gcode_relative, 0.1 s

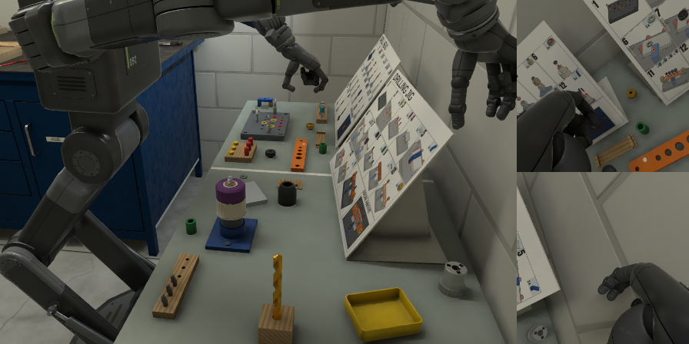R 699 -296 1119, 7 -10 -99, 81 59 0, 68, tips 15 5 124, 24 88 125, 6 88 125, -10 40 66, -21 39 60. L 436 270 970, -1 0 -100, -100 0 1, 33, tips 15 -14 108, 16 -80 109, 6 -44 74, -10 -41 66, -22 -40 60. Base. Camera 464 -921 1334, -12 88 -46, 99 13 -1

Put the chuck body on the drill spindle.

T1 G91 G1 X0.2 Y0.4 Z0.1 A0.0 B0.0 C0.0 S67.5
T2 G91 G1 X0.1 Y0.3 Z-0.1 A0.0 B0.0 C0.0 S32.8
M100 (base) 7.9 -4.0 0.0
